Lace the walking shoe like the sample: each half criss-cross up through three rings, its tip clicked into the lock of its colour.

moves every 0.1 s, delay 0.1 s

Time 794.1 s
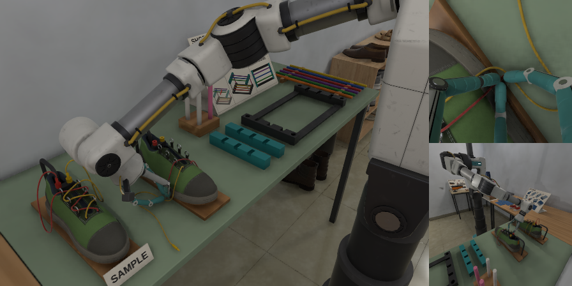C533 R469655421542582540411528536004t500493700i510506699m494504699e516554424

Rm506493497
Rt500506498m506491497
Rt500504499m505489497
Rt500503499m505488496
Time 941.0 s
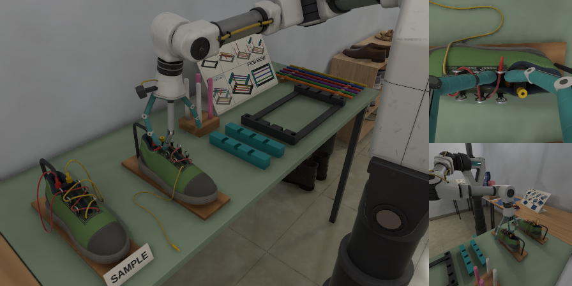C533 R469628441486599501471496596090t500487699i511506700m389564684e563547477

R501489501494501505500
R501489501490501507500
R501491501489501509500
R500494499487501510500
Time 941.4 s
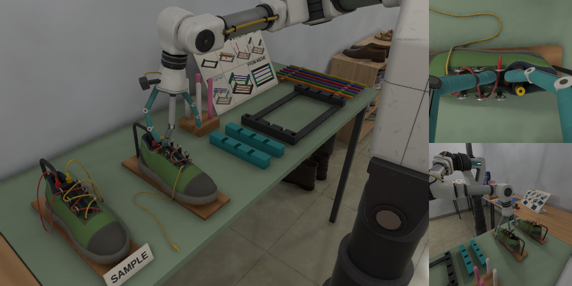C533 R469626441482598495472500596090t500487699i511506700m389564684e567546479

R500496498486502511500
R499498498486502511500
R499499498486502511500
R498501497486501511500
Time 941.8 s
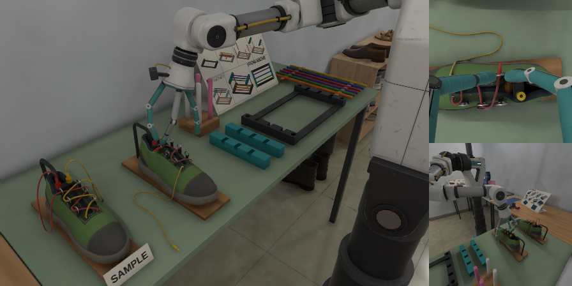C533 R468624440471594481473511596090t500487699i511506700m389564684e577549481

R498503496486501512500e528508502
R497504497486501512500
R497505497487500512500
R498505497489500511500
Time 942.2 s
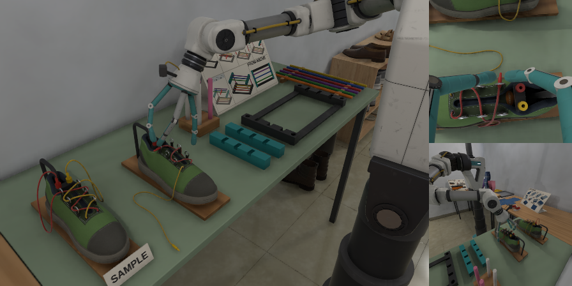C533 R466625438457583465472525593090t500487699i511506700m389564684e586552482

R499504497491500509500
hold
hold
hold
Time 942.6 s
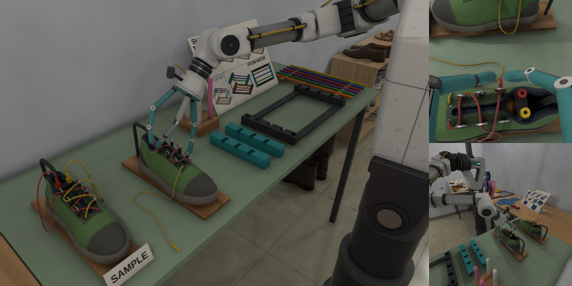C533 R465625437450575457469531590090t500487699i511506700m389564684e592555481

hold
R500500499500501500500
R500501498
R500502498501502500500
R499503497501503499500
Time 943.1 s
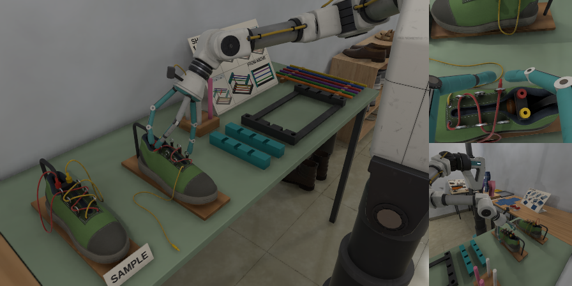C533 R465626438449575457469531590090t500487699i511506700m389564684e592555481

R499504496501504498500
R499505497501505498500
R499506497501504499500
R500506498501503499500
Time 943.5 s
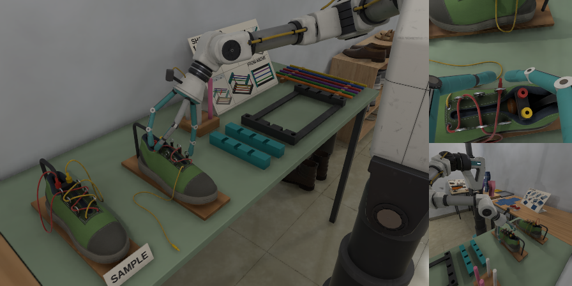C533 R465627437449576460474531592090t500487699i511506700m389564684e592556481

R500506498
R500505499
R500504498
hold
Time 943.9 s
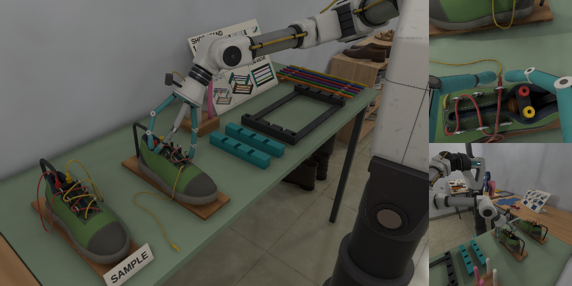C533 R464630437448577462476530592090t500487699i511506700m389564684e591558480

hold
hold
Rt500501500i498499500
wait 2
Rt500501500i498499500
hold
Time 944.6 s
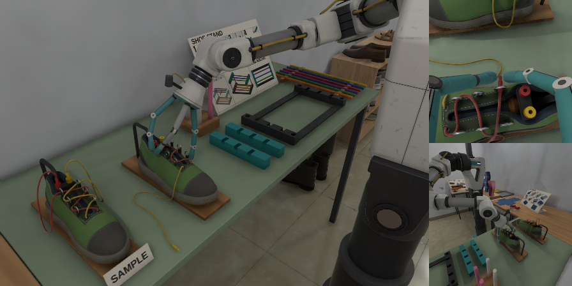C533 R464631437448577462477530592087t500488699i509505700m389564684e591558480

Rt500501500i498499500
Rt500501500i498499500
Ri498499500
Rt500501501i498499500
Rt500501501
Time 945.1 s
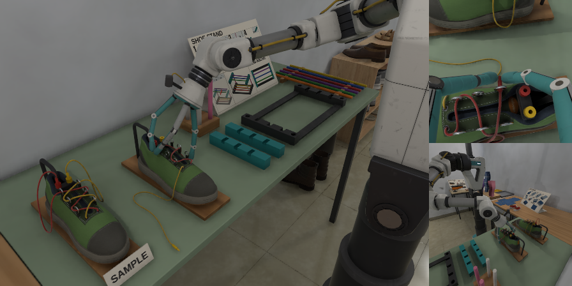C533 R464631437448577462477530592085t500489699i507504700m389564684e591558480

hold
Rt500503500
Ri498499499
Rt500504499i498498499
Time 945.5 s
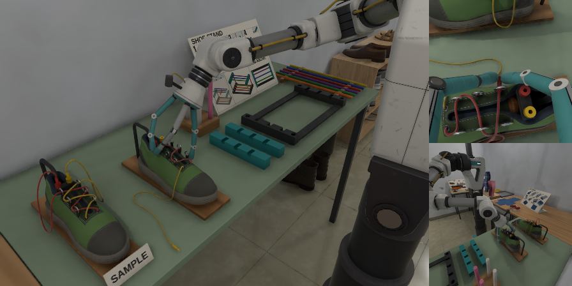C533 R464631437448577462477530592084t500490700i506504700m389564684e591558480

Rt500505498
Ri498497499
hold
hold
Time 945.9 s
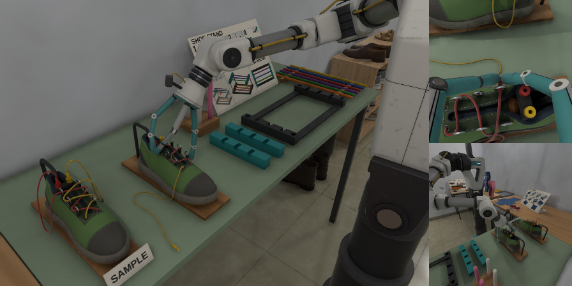C533 R464631437448577462477530592082t500493700i506505700m389564684e591558480

hold
Rt500502500
hold
hold
hold
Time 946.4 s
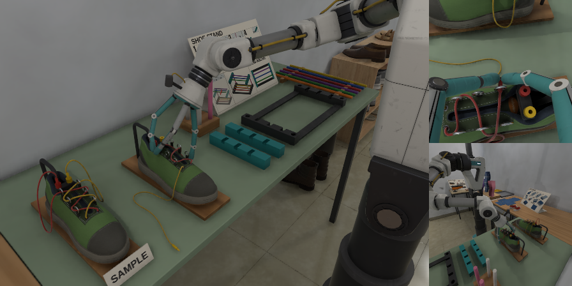C533 R464631437448577462477530592082t500492700i506504700m389564684e591558480

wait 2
R500499498
hold
R499499497
hold
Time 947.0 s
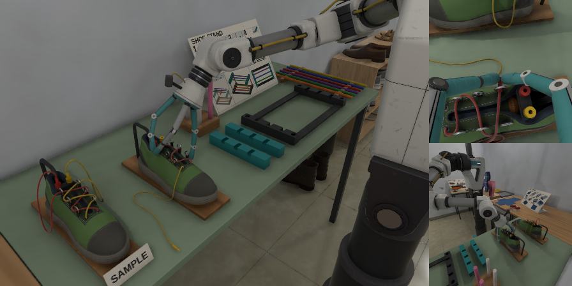C533 R464631437448577462477530592082t500492700i506504700m389564684e591558480

R499499498
hold
hold
Rt500499500i502501500
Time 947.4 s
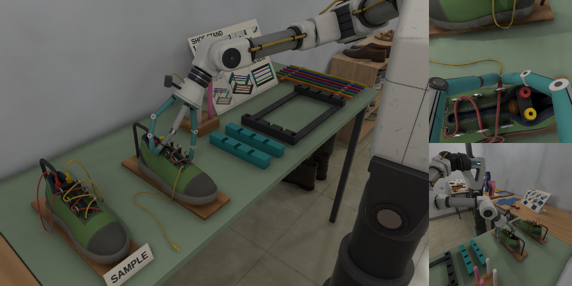C533 R464631437448577462477530592082t500492700i506504700m389564684e591558480

hold
hold
Rt500499500
hold
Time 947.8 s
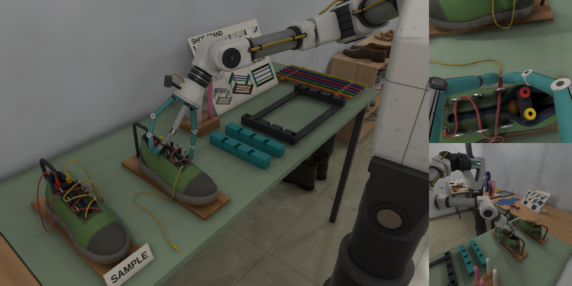C533 R464631437448577462477530592084t500491700i508506700m389564684e591558480

Ri501500500
Rt500499500
Ri501500500
Rt500499500i501500500
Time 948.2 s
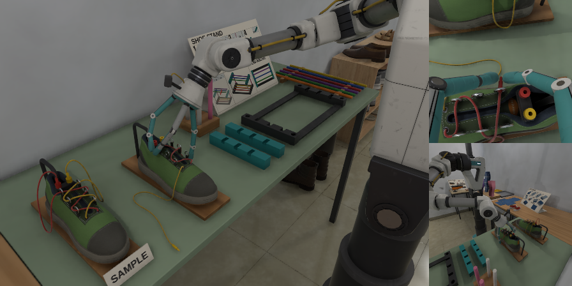C533 R464631437448577462477530592085t500490700i508506700m389564684e591558480

hold
Rt500499499
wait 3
Rt500498500i502501499
hold
Ri502501500
hold
hold
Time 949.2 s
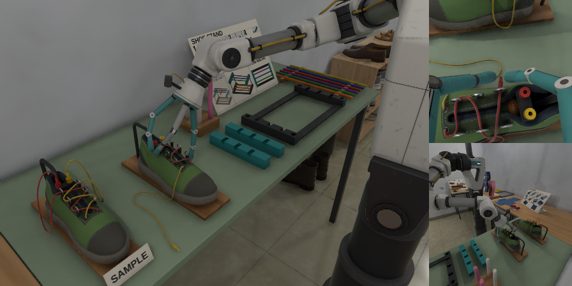C533 R464631437448577462477530592090t500487699i512507699m389564684e591558480

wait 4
R501499499501499500500
R501498499501498500500
R502498500502496499500
R502498500502495498500
R502498501502494498500
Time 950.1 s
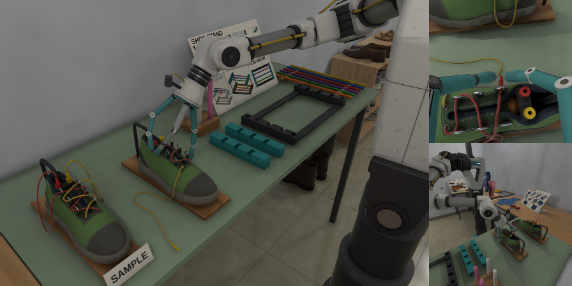C533 R464631437449577462475529592090t500487699i512507699m389564684e591558480

R502498501502494498500
R502498501502495498500
hold
R501498499501498499500
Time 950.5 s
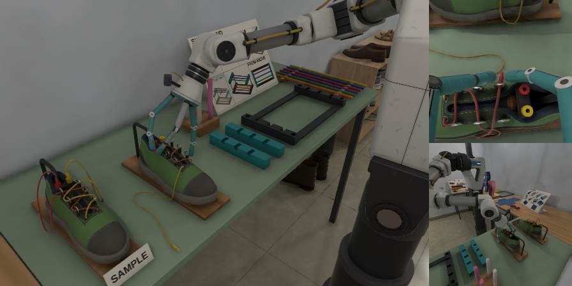C533 R465630438454579460469528591090t500487699i512507699m389564684e589556480

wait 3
Rt500501500i499499500
hold
hold
Rt500501500i498499500
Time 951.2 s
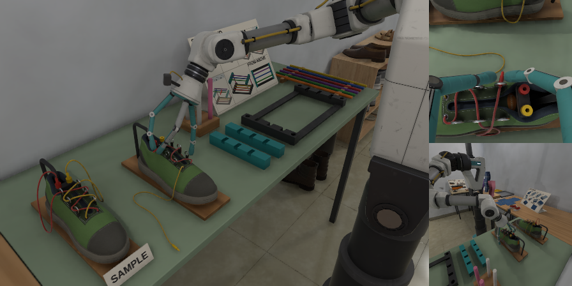C533 R466630438455580460468528591089t500488699i511506699m389564684e588556481

hold
Rt500501500
Rt500501500i498499500
hold
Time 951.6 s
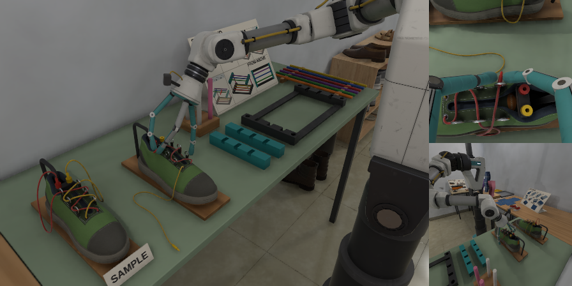C533 R466630438455580460468528591087t500489699i509505699m389564684e588556481

Rt500501500
Ri498499500
Rt500501500
hold
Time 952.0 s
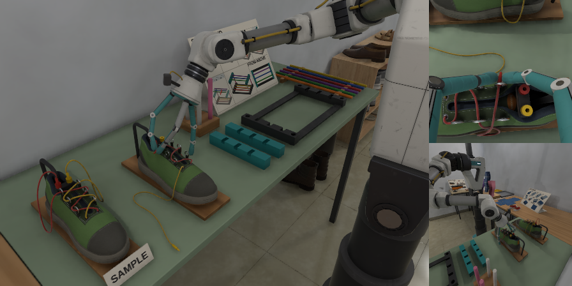C533 R466630438455580460468528591085t500489699i507505700m389564684e588556481

Ri498498500
Rt500501501
hold
Ri498498499
